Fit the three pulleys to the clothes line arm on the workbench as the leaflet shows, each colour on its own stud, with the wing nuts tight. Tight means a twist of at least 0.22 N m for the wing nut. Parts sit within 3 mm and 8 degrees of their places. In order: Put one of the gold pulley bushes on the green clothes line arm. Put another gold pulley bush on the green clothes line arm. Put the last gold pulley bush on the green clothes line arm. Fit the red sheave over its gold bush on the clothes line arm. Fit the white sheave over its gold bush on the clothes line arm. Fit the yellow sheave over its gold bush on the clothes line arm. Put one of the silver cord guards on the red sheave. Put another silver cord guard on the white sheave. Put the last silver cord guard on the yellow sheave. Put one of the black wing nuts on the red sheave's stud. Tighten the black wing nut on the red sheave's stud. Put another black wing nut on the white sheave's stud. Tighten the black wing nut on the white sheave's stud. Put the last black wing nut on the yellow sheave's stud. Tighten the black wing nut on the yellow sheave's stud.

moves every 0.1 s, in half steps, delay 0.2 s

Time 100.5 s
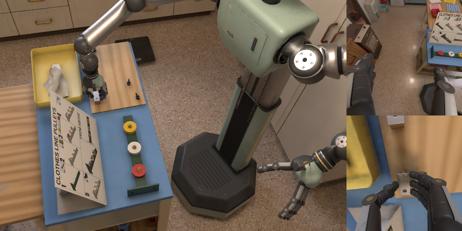C556 R437846508503600502597497523023t500479645i523519646m500519647r477519647e481743555 L591740348432568473470508595126t500576645i523426647m500426647r477426647e695665414

R501488502
R501470502
R503444495
R510422487e487454516
R524424466496500508500e486448521
R545454438490500523500e498474530
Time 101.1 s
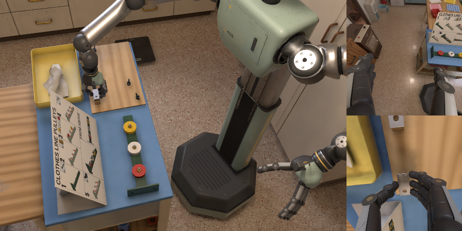C556 R437838507502600501597498523023t500479645i523519646m500519646r477519647e479737558 L590740348432568473470508595126t500576645i523426647m500426647r477426647e695665414

R561480417485500533500
R565494412481502534500
R561498410479502528500
R559500411478500523500
R559500411478498518500
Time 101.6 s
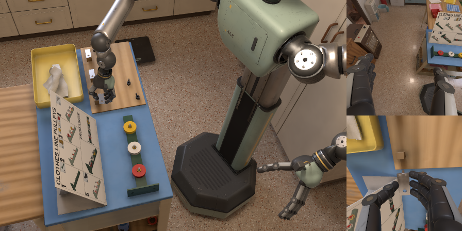C556 R449829487478597490595523521023t500479645i523519646m500519646r477519647e481737563 L591740348432568473470508595126t500576645i523426647m500426647r477426647e695665414

R559500411479498509500
R558500409484498503500
R556500411487498497500
R558500407492498491500e500520423
R556500411499498486500e500514408
